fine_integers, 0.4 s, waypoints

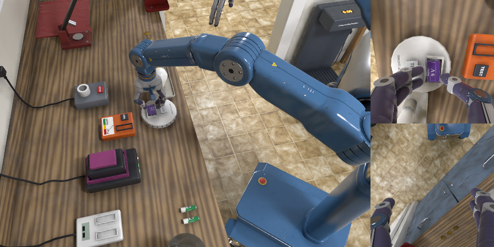R 659 -225 1114, 0 0 -100, 0 100 0, 126, tips 0 -75 146, 12 74 147, -12 74 147. L 703 222 967, 0 0 -100, 69 72 0, 29, tips 0 23 146, 12 -23 146, -12 -23 146. Camera 252 718 1760, 31 -50 -81, -85 -53 1
65925,-22494,111432,3,-31395,-5,12610,0,-7487,14559,1151,7362,14675,-1152,7362,14675,70303,22244,96653,-11748,-29134,-50,2919,0,2326,14562,1152,-2287,14637,-1151,-2320,14638

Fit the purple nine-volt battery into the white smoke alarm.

65962,-22494,111422,3,-31413,-3,12610,0,-7487,14559,1151,7360,14675,-1152,7360,14675,70544,22502,96295,-11736,-29114,-66,1575,0,1526,14559,1152,-1648,14635,-1151,-1681,14636
